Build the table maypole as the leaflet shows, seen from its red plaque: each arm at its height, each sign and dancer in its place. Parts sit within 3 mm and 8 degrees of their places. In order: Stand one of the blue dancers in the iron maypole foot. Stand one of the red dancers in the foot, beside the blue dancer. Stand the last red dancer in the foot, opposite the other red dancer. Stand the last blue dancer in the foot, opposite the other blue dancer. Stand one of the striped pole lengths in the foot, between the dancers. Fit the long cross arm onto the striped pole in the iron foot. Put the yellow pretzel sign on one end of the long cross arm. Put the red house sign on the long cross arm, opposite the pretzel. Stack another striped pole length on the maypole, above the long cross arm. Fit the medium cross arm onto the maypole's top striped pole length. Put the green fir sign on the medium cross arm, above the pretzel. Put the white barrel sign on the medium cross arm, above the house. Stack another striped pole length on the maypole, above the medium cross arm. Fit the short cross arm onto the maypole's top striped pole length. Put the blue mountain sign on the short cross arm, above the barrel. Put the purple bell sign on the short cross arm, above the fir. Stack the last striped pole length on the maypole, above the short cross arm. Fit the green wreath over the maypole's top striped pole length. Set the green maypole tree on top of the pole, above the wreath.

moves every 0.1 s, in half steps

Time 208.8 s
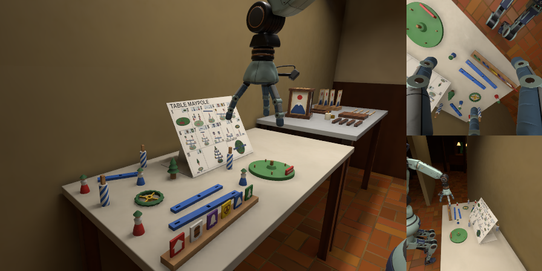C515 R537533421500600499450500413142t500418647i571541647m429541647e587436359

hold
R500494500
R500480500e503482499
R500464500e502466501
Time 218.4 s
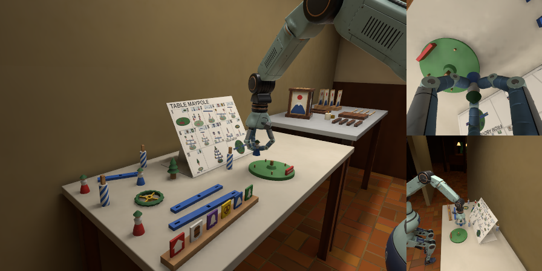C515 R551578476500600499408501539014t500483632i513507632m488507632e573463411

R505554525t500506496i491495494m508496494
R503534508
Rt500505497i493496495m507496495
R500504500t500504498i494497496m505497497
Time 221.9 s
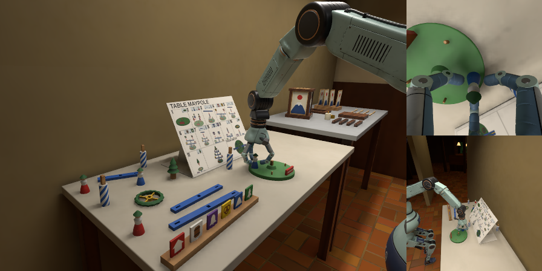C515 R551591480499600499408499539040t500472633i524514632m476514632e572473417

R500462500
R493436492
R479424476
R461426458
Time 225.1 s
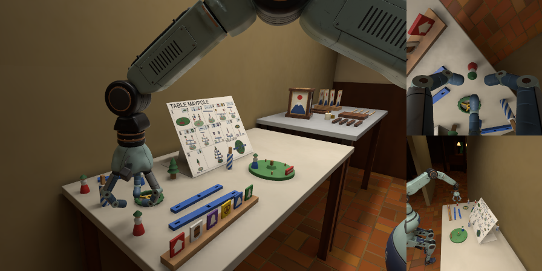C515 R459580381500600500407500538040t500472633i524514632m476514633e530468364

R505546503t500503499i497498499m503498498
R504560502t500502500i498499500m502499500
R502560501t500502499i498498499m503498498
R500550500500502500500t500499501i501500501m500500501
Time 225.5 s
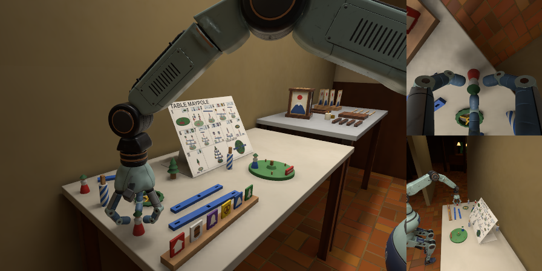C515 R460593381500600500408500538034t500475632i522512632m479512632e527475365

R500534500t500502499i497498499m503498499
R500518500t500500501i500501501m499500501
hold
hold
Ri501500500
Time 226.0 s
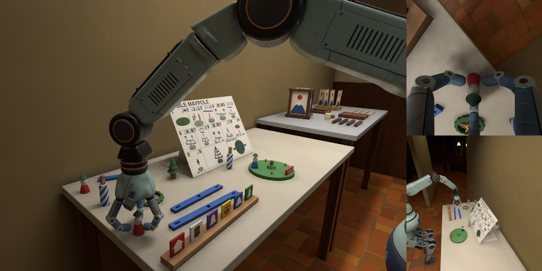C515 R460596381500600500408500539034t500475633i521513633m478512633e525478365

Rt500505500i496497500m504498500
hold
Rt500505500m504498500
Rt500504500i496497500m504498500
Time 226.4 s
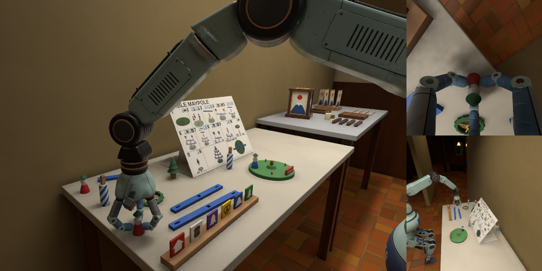C515 R460596381500600500408500539025t500480633i518510633m482510633e525478365

Ri496498500m504498500
Rt500503500i496498500m504498500
Rt500504500i496498500m504498500
Rt500504500i496497500m504498500
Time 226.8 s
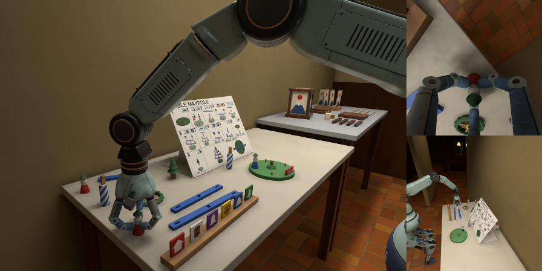C515 R460596381500600500408500539016t500484633i514508633m486508633e525478365

Rt500504500i496497500m504497500
Rt500501498i498499498m502499498
Rt500504496i494497495m506497495
Rt500506495i491495493m509495493
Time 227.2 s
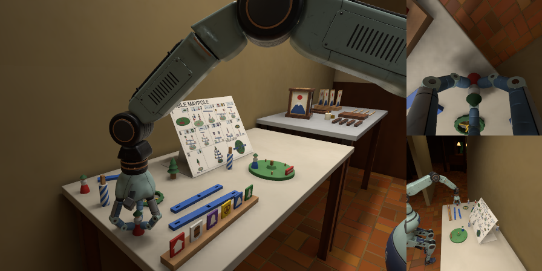C515 R460596381500600500408500539016t500484633i513508633m486508633e526478365

R500500500t500507495i490494493m509495493
R500492500
R502482501t500507496
R504470502
R506456505
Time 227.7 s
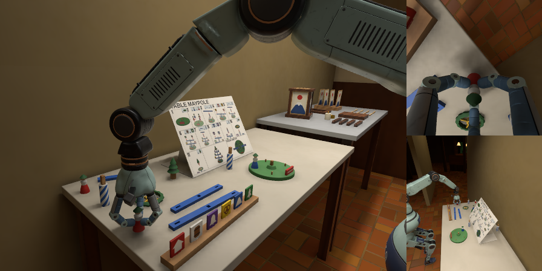C515 R460592381500600500408500539016t500484633i513508633m486508633e527475365

R518434513
R530414524
R543410535
R553418542
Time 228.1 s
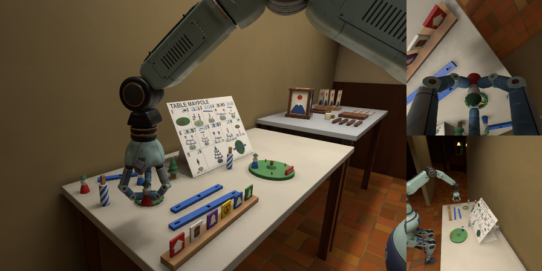C515 R466575386499600500408500539016t500484633i513508633m486508633e535462366

R564440550
R575456560
R579476565
R581488565
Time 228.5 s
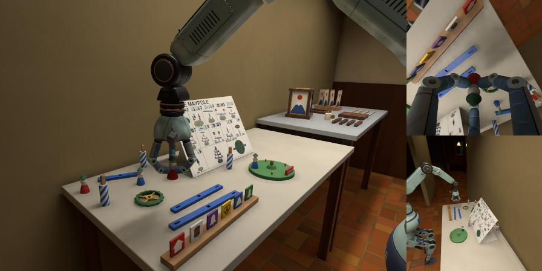C515 R482565398499600500408499539016t500484633i513508633m486508633e546450370

R583494566
R583496566501498498500
R581498565
R581498565
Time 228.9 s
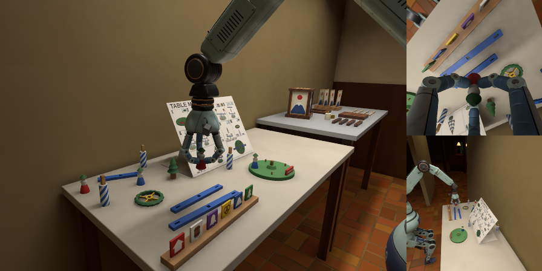C515 R500565413499600500407500538016t500484633i513508633m486508633e555445376

R583498566
R585498567
R583496566
R583496566
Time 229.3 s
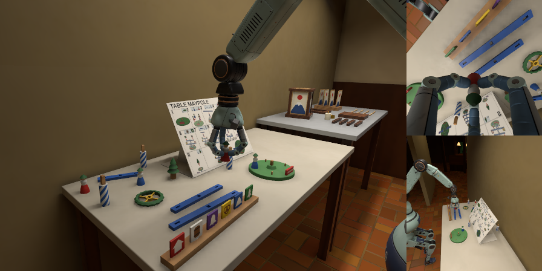C515 R518564427499600500407500538016t500484633i513508633m486508633e563442381

R583498566
R581498565
R584500565
R584502565
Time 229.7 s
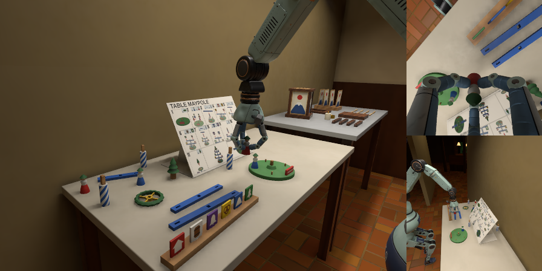C515 R536564442499600500407500538016t500484633i513508633m486508633e570442387

R581510565
R581520565
R579536562501500498500
R569552555
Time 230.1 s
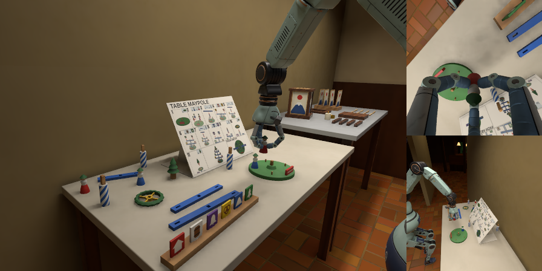C515 R554568455500600499407500538016t500484633i513508633m486508633e575445396

R557566547
R546574537
R527564522
R512550511
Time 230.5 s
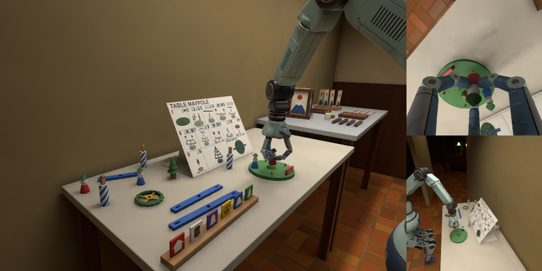C515 R564583463500600499407500538016t500484633i513508633m486508633e577455407

R503524504
R501508498
hold
hold
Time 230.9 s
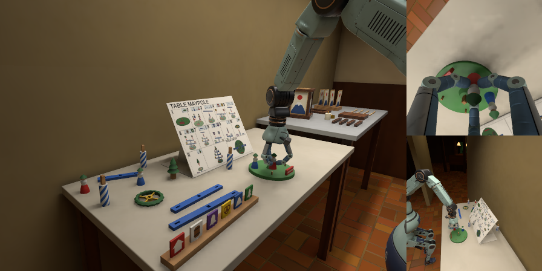C515 R564586464500600500407500538016t500484633i513508633m486508633e577457409

hold
R497504501
R498506499
R500508500501500498500
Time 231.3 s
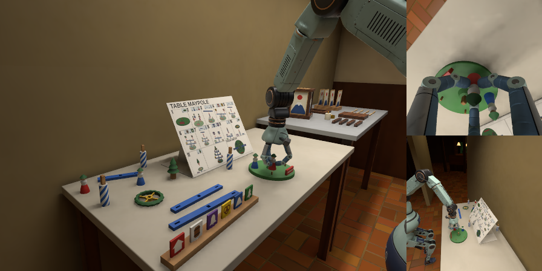C515 R564587464500600500407500538016t500484633i513508633m486508633e577457409

R500508500
R498508499
R499508497498500499500
R501510498
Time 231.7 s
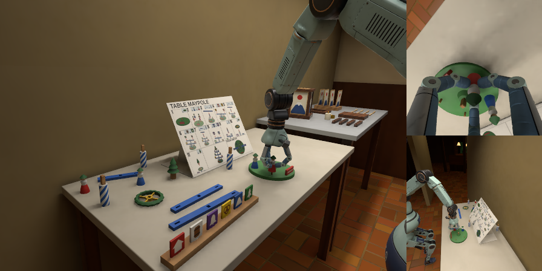C515 R564589463501600499407501538016t500484633i513508633m486508633e576458410

R502510501
R500510500
R500510500
R500510500
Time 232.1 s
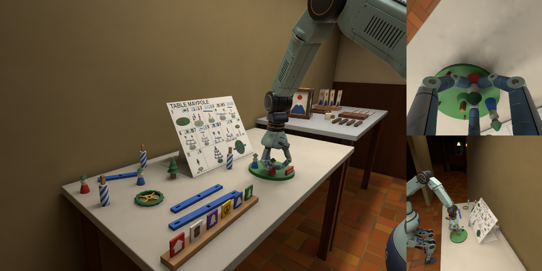C515 R564591464501600499407501538015t500484633i513507633m487508632e576460411

R500510500
R500508500
R500506500t500505497i491496494m507496496
R500506500t500504497i493497495m506497497
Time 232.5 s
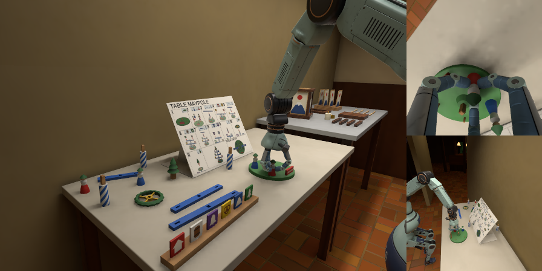C515 R564592464501600499407501538015t500484633i513507633m486507632e576461411

R500508500t500505496i492496494m507496496
R500500500t500506496i491495493m508496495
hold
hold
hold
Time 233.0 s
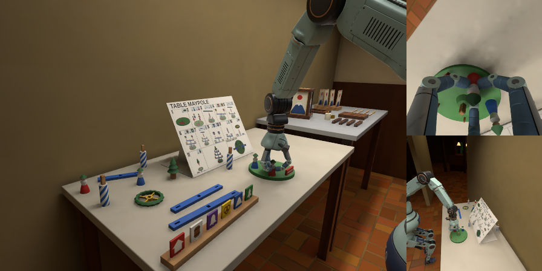C515 R564592464501600499407501538015t500484633i513507632m486507632e576461411

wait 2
Rt500504498i495497497m505498497
Rt500501500i499500500m501500500
Rt500498500i502501500m498501500
Rt500496500i504502500m496502500
Rt500490500i509505500m491505500
Rt500489500i510506500m490506500
Rt500492500m493505500
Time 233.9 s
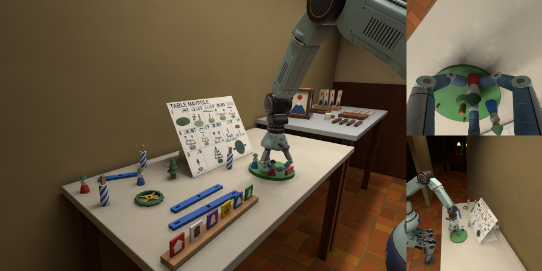C515 R564592464501600499407501538032t500475633i520511632m480511632e576461411

Rt500497500i504503501
hold
hold
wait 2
R500486500
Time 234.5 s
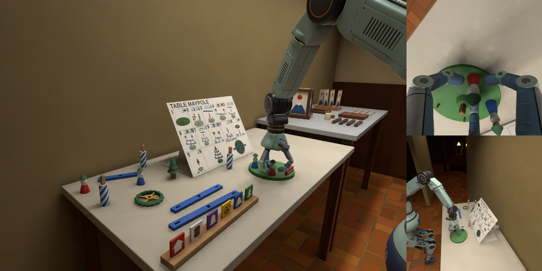C515 R564592464501600499407501538040t500472633i524514633m476514632e576461411

R500460500
R493436492
R476422477500498500500
R455424460
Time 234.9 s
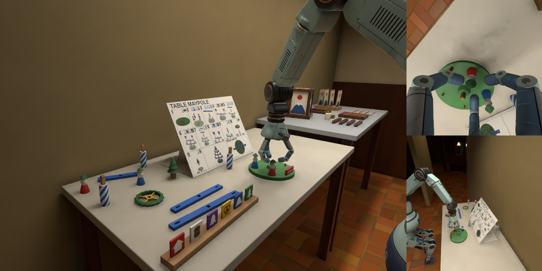C515 R562580462501600500407501537040t500472633i524514633m476514632e576453405

R438446442500498500500
R425468431498496499500
R421480426498496499500
R417488425500496500500
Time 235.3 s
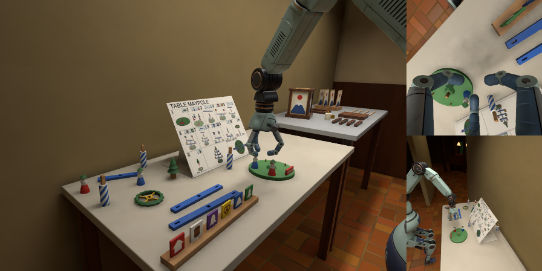C515 R546571447502600500406501535040t500472633i524514633m476514632e571445393

R421496426499496502500
R419500426497496501500
R419502426497496501500
R420500428499496502500
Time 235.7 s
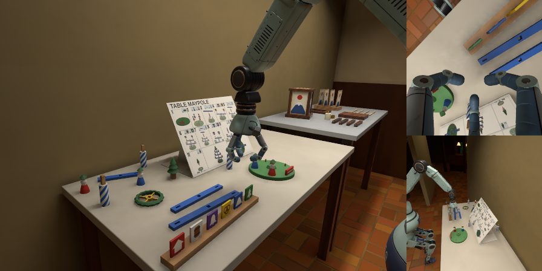C515 R529571431502600500405502532040t500472633i524514633m476514632e564443385

R421498426499496502500
R419500426499496502500
R417500425499496502500
R419500426
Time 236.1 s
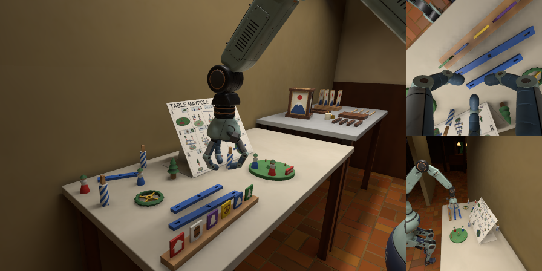C515 R511570415501600500405501530040t500472633i524514633m476514632e557444378

R421500426499496502500
R420502424499496502500
R419500426499496502500
R417500425500496500500
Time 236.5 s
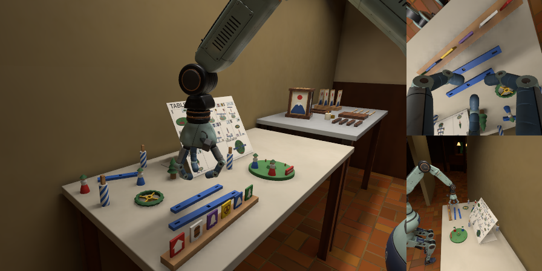C515 R494570399501600500404501527040t500472633i524514633m476514632e549447371

R421500426500496500500
R421500426499496502500
R420500424499496502500
R421500426499496502500
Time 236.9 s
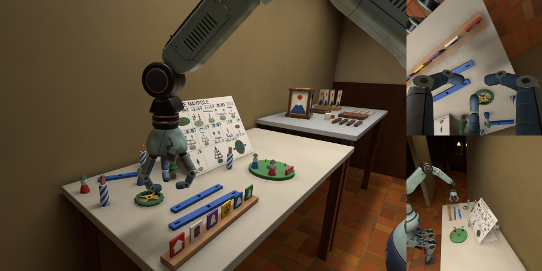C515 R476570382501600501403501524040t500472633i524514633m476514632e541453364

R419500426499496502500
R419500426499496502500
R420502424499496502500
R419504426499496502500
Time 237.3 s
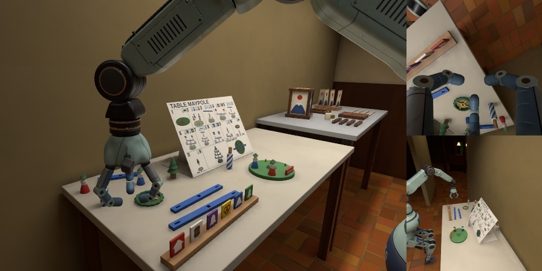C515 R459570366501600501402501521040t500472633i524514633m476514632e532462356

R419506426499496502500
R421512426
R424516428499496502500
R432516439
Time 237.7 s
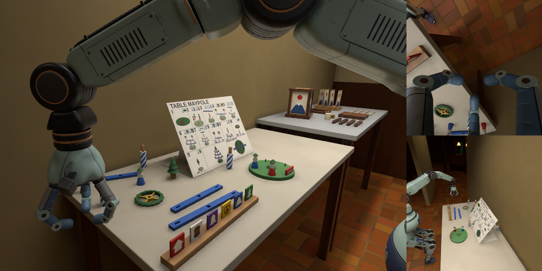C515 R441573350501600500402501519040t500472633i524514633m476514632e522479348

R449514454499498502500
R468510470
R486504488
R496500498
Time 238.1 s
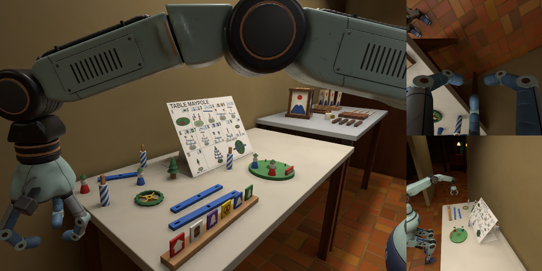C515 R434575343501600500402501518040t500472633i524514633m476514632e518491344

hold
hold
B502499499
B511496494
